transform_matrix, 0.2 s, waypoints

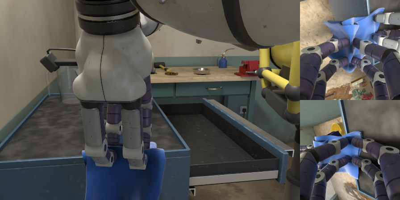R 587 368 995, -8 62 -78, 7 -78 -62, 7, tips 29 -16 234, 29 17 235, -29 17 235, -29 -17 234. L 524 485 1028, 1 -34 -94, 4 -94 34, 3, tips 30 17 234, 29 -12 232, -29 -14 233, -29 15 233. Camera 404 945 1242, 16 -96 -24, -99 -16 0
right matrix: 0.995 0.068 -0.078 0.587 0.102 -0.781 0.616 0.368 -0.019 -0.620 -0.784 0.995; gripper: 0.007; thumb: 0.029 -0.016 0.234; index: 0.029 0.017 0.235; middle: -0.029 0.017 0.235; ring: -0.029 -0.017 0.234
left matrix: 0.999 0.037 0.006 0.524 0.037 -0.940 -0.339 0.485 -0.007 0.339 -0.941 1.028; gripper: 0.003; thumb: 0.030 0.017 0.234; index: 0.029 -0.012 0.232; middle: -0.029 -0.014 0.233; ring: -0.029 0.015 0.233

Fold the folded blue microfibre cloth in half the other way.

right matrix: 0.994 0.070 -0.086 0.587 0.108 -0.779 0.618 0.368 -0.024 -0.623 -0.782 0.993; gripper: 0.014; thumb: 0.030 -0.017 0.234; index: 0.029 0.023 0.237; middle: -0.029 0.018 0.235; ring: -0.029 -0.016 0.234
left matrix: 0.999 0.046 0.010 0.524 0.047 -0.940 -0.339 0.485 -0.006 0.339 -0.941 1.029; gripper: 0.000; thumb: 0.030 -0.010 0.220; index: 0.029 0.024 0.213; middle: -0.029 0.024 0.212; ring: -0.029 -0.024 0.212
